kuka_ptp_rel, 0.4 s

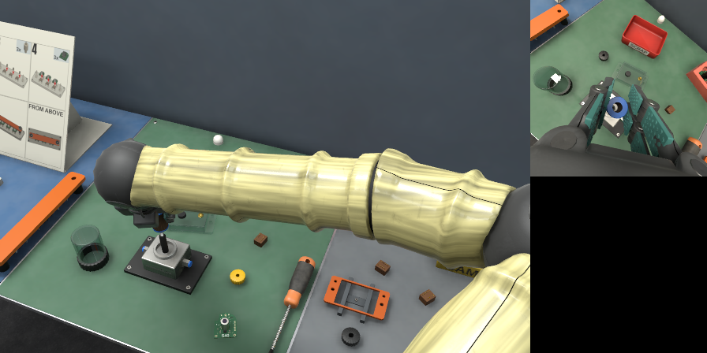R joints 114 42 67 120 -111 -62 -106, 741 -79 972, 54 12 -84, 20 -98 -1, 25. Torso joints 576. Camera 156 -339 1613, 72 9 -68, 12 -99 -1

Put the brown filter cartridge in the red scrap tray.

PTP_REL {A1 0.78, A2 -1.68, A3 1.11, A4 -6.54, A5 4.49, A6 0.53, A7 -5.28}
GRIP(0.2)
SET_torso({t1 -0.9})
